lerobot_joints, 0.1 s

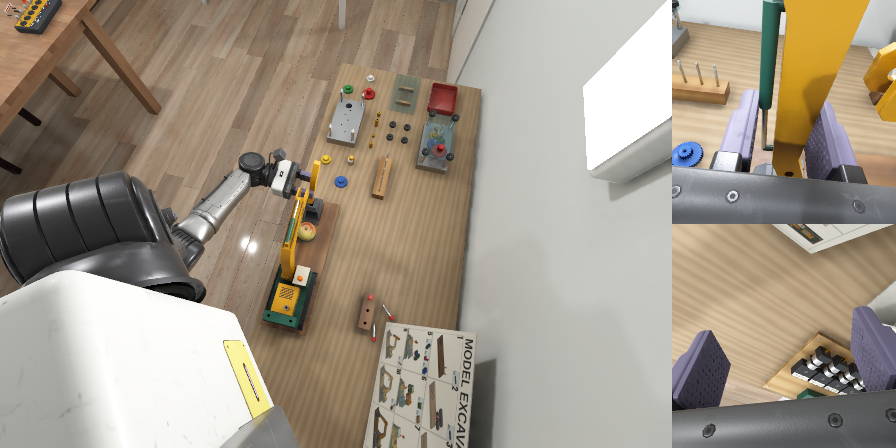R joints -57 2 0 142 0 -86 1, 60 -240 210, -2 -1 -100, 2 -100 1, 94. L joints -16 18 33 75 110 -79 70, 327 438 175, 72 -68 -14, -69 -72 -5, 37. Torso joints 614. Base. Head 61 69. Camera 187 49 937, 18 31 -93, 87 -49 0
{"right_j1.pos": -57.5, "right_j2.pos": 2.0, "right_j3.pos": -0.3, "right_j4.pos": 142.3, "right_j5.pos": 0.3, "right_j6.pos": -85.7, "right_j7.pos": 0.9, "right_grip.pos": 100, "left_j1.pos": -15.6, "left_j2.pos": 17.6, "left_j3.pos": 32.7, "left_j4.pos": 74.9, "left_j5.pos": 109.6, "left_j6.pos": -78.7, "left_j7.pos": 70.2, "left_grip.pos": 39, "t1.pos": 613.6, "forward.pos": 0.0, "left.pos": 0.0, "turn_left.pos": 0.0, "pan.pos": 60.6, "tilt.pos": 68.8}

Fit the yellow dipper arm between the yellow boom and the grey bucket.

{"right_j1.pos": -57.5, "right_j2.pos": 2.0, "right_j3.pos": -0.3, "right_j4.pos": 142.3, "right_j5.pos": 0.3, "right_j6.pos": -85.7, "right_j7.pos": 0.9, "right_grip.pos": 100, "left_j1.pos": -15.4, "left_j2.pos": 17.6, "left_j3.pos": 32.6, "left_j4.pos": 74.2, "left_j5.pos": 109.6, "left_j6.pos": -78.8, "left_j7.pos": 69.7, "left_grip.pos": 27, "t1.pos": 613.6, "forward.pos": -0.1, "left.pos": -0.1, "turn_left.pos": 0.0, "pan.pos": 60.5, "tilt.pos": 68.8}
